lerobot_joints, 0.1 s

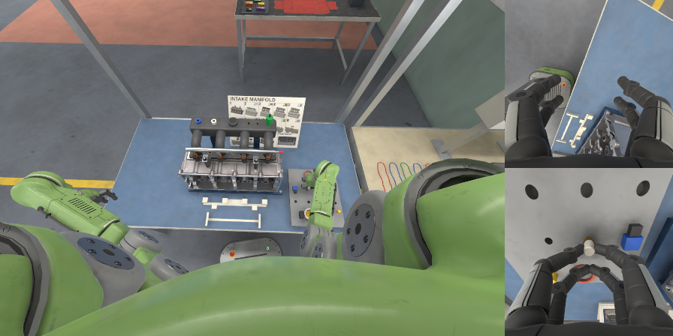R joints 29 -12 19 74 158 85 46, 403 -360 35, 17 -4 -99, 18 98 -1, 9, tips 18 -12 146, 18 14 146, -18 6 145, -18 -4 145. L joints 52 -12 55 64 128 138 -93, 335 517 237, 0 -1 -100, 98 18 0, 84, tips 18 50 146, 18 -50 147, -18 -50 147, -18 50 147. Torso joints 828. Base. Camera 95 -8 934, 45 -6 -89, -14 -99 0
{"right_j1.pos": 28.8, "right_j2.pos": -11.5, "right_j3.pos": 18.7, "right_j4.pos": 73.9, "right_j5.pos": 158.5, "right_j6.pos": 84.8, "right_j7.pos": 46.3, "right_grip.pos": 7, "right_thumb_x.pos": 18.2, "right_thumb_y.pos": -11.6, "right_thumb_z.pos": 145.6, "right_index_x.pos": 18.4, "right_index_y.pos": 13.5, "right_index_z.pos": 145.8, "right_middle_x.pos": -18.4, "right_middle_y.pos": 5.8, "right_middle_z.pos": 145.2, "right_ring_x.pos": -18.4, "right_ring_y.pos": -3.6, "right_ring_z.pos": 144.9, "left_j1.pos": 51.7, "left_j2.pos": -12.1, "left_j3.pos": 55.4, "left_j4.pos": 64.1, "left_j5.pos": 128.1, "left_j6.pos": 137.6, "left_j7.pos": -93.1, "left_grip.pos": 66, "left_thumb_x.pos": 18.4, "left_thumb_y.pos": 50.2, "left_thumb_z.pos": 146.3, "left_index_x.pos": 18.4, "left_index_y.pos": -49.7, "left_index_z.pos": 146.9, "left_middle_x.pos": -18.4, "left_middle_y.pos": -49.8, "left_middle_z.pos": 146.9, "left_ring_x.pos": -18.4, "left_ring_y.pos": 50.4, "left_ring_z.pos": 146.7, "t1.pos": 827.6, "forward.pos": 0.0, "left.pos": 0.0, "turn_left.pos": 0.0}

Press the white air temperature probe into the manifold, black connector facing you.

{"right_j1.pos": 27.7, "right_j2.pos": -14.3, "right_j3.pos": 22.3, "right_j4.pos": 78.3, "right_j5.pos": 155.6, "right_j6.pos": 91.5, "right_j7.pos": 45.0, "right_grip.pos": 0, "right_thumb_x.pos": 18.0, "right_thumb_y.pos": 13.7, "right_thumb_z.pos": 130.8, "right_index_x.pos": 18.4, "right_index_y.pos": -23.3, "right_index_z.pos": 122.7, "right_middle_x.pos": -18.4, "right_middle_y.pos": -28.9, "right_middle_z.pos": 120.5, "right_ring_x.pos": -18.4, "right_ring_y.pos": 30.0, "right_ring_z.pos": 120.2, "left_j1.pos": 51.7, "left_j2.pos": -12.1, "left_j3.pos": 55.4, "left_j4.pos": 64.1, "left_j5.pos": 128.1, "left_j6.pos": 137.6, "left_j7.pos": -93.2, "left_grip.pos": 67, "left_thumb_x.pos": 18.4, "left_thumb_y.pos": 50.0, "left_thumb_z.pos": 146.3, "left_index_x.pos": 18.4, "left_index_y.pos": -50.0, "left_index_z.pos": 146.9, "left_middle_x.pos": -18.4, "left_middle_y.pos": -50.1, "left_middle_z.pos": 146.9, "left_ring_x.pos": -18.4, "left_ring_y.pos": 50.5, "left_ring_z.pos": 146.7, "t1.pos": 827.6, "forward.pos": -0.1, "left.pos": 0.0, "turn_left.pos": 0.0}
